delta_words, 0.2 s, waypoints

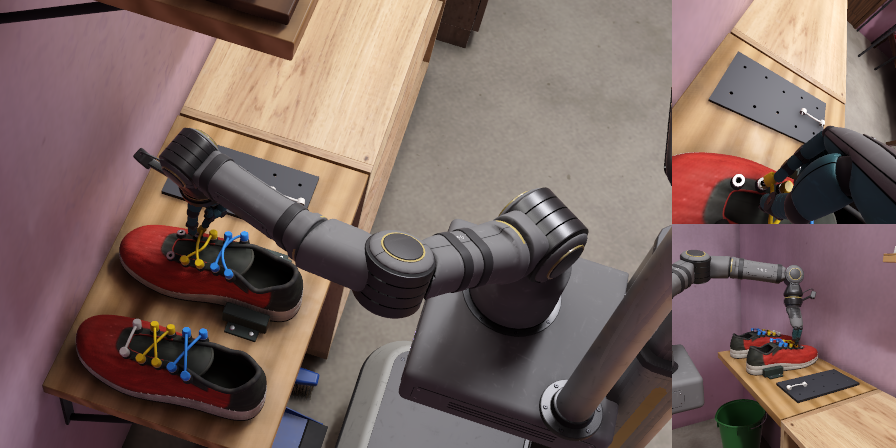R -48 1411 894, -24 93 -27, 63 36 69, 7, tips 13 26 105, 13 55 106, 5 37 62. Base. Camera 1515, 9 84 54, 99 -11 0

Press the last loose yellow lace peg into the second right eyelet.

R left 7 down 1 near 3 tipaway 2 tipright 2 close 1t500500500i500499500m501500500 B500501500
